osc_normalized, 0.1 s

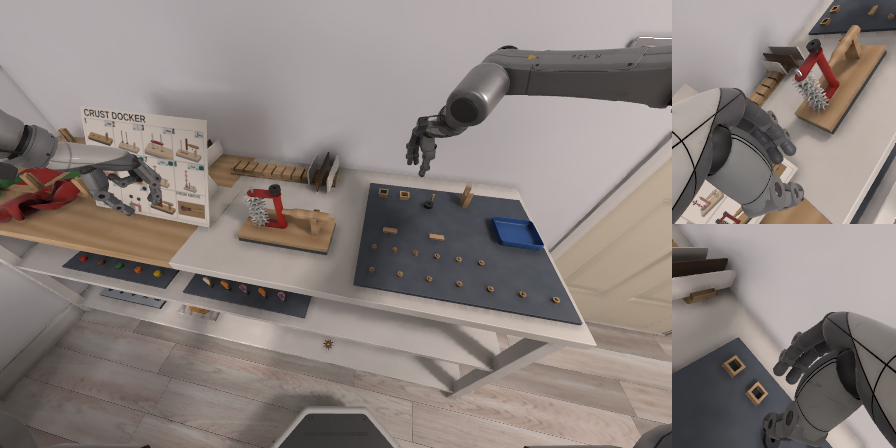R 700 -217 176, 0 -1 -100, 99 14 0, 40, tips 14 22 134, 26 79 135, 7 79 136, -11 43 71. L 511 406 204, 0 0 -100, -78 62 0, 30, tips 15 -28 135, 26 -74 136, 7 -74 135, -11 -44 71. Base. Head 0 46. Camera 135 1 530, 70 0 -72, 0 -100 0

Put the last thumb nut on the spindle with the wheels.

[0.017, -0.088, -0.070, 0.002, 0.001, 0.032, 0.22, 0.000, 0.000, 0.000, 0.000, 0.000, 0.000, 0.000, 0.000, 0.000, 0.000, 0.000, 0.000, 0.000, 0.000, 0.000, 0.000, 0.000, 0.000, 0.43, 0.000, 0.000, 0.000, 0.000, 0.000, 0.000, 0.000, 0.000, 0.000, 0.000, 0.000, 0.000, 0.000, 0.000, 0.000, 0.000, 0.000]
